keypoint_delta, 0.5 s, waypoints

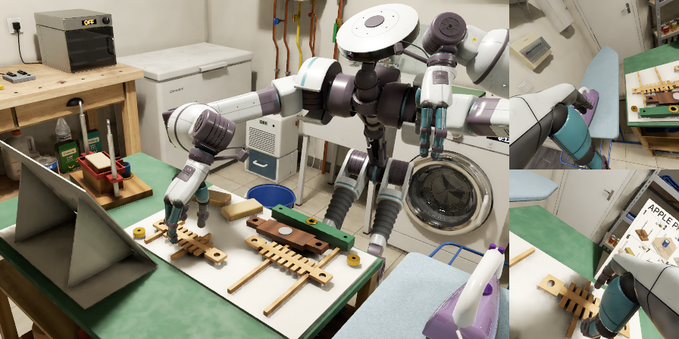R -149 626 936, 0 100 0, -65 0 -76, 45, tips 21 13 153, 21 103 155, 9 55 93. L 411 398 997, 0 100 0, 18 0 98, 119, tips 21 14 152, 30 -130 154, 6 -130 154. Camera 684, 1 44 90, 100 -3 0

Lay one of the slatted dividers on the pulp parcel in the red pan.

R500520502500500499501500498t500501500i500500500m500499499 L500500500
